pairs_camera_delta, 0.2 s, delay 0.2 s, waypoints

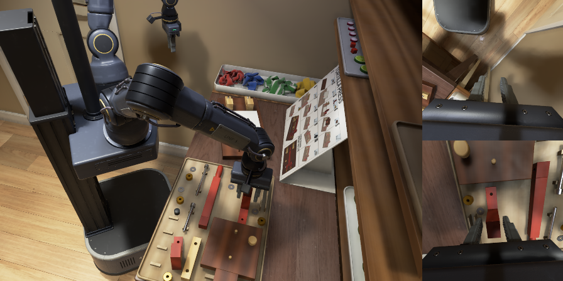R 112 169 921, -3 71 70, -97 -20 15, 41. L -180 -428 1379, -3 72 70, -39 -65 65, 30. Base. Camera 1601, 3 -71 -70

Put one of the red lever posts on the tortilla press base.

R: position x=-2 y=+21 z=+21 rotation rx=-0.1 ry=-0.2 rz=-0.5 | L: position x=+0 y=+0 z=+0 rotation rx=+0.3 ry=-0.1 rz=+0.1 | base forward=+0 left=+0 turn_left=+0.0
